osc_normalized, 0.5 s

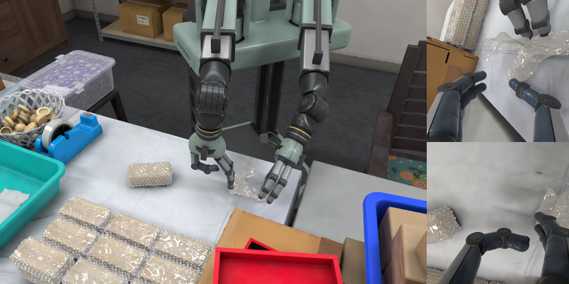R 489 -411 28, -5 -8 -100, 54 84 -9, 28, tips 0 26 101, 12 70 146, -12 73 145. L 608 -294 34, 38 -70 -61, -67 25 -70, 38, tips 0 28 145, 12 -27 147, -12 -28 147. Camera 1093 -623 692, -71 28 -65, 37 93 -1

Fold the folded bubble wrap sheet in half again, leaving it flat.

[-0.002, 0.000, -0.002, -0.003, -0.006, -0.006, 0.60, 0.000, 0.000, 0.000, 0.000, 0.000, 0.000, 0.000, 0.000, 0.000, 0.000, 0.001, 0.000, 0.000, 0.000, 0.000, 0.15, 0.000, 0.000, 0.000, 0.000, 0.000, 0.000, 0.000, 0.000, 0.000]
